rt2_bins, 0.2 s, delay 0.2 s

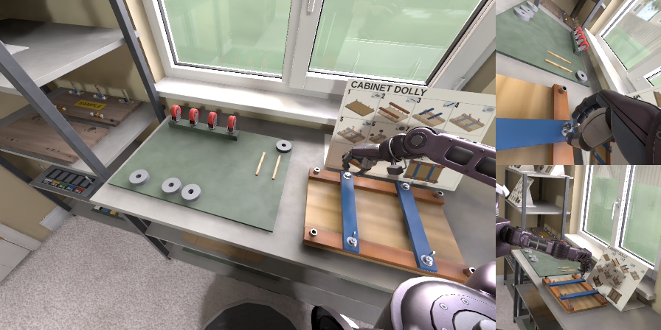R 422 -436 88, -1 0 -100, 91 41 -1, 23, tips 12 21 104, 20 57 105, 5 57 105, -8 33 55, -18 32 50. Base. Head -15 49. Camera 125 -24 563, 63 -17 -75, -26 -97 0

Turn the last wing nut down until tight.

0 130 128 125 129 128 157 212 128 129 128 128 128 128 128 128 128 128 127 128 129 128 128 128 128 128 128 128
